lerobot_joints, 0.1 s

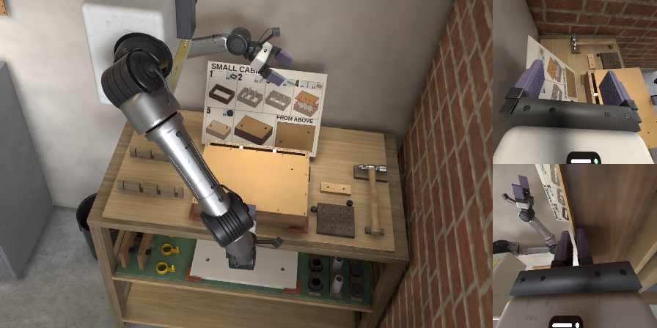R joints 43 23 -133 60 -138 -66 93, 302 -76 125, -1 100 -1, 0 -1 -100, 11. L joints -31 14 16 136 32 -44 164, 352 324 373, 89 -13 -44, -18 -98 -6, 94. Torso joints 610. Base. Camera 353 -1102 1416, -5 69 -73, 99 12 5
{"right_j1.pos": 42.8, "right_j2.pos": 22.5, "right_j3.pos": -132.7, "right_j4.pos": 59.8, "right_j5.pos": -137.7, "right_j6.pos": -66.3, "right_j7.pos": 93.4, "right_grip.pos": 12, "left_j1.pos": -31.2, "left_j2.pos": 14.1, "left_j3.pos": 15.6, "left_j4.pos": 135.9, "left_j5.pos": 32.4, "left_j6.pos": -43.9, "left_j7.pos": 163.7, "left_grip.pos": 100, "t1.pos": 609.7, "forward.pos": 0.0, "left.pos": 0.0, "turn_left.pos": 0.0}

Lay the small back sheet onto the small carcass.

{"right_j1.pos": 43.4, "right_j2.pos": 23.9, "right_j3.pos": -133.1, "right_j4.pos": 60.8, "right_j5.pos": -138.1, "right_j6.pos": -66.9, "right_j7.pos": 93.4, "right_grip.pos": 12, "left_j1.pos": -31.2, "left_j2.pos": 14.1, "left_j3.pos": 15.6, "left_j4.pos": 135.9, "left_j5.pos": 32.4, "left_j6.pos": -43.9, "left_j7.pos": 163.7, "left_grip.pos": 100, "t1.pos": 609.7, "forward.pos": 0.0, "left.pos": 0.0, "turn_left.pos": 0.0}
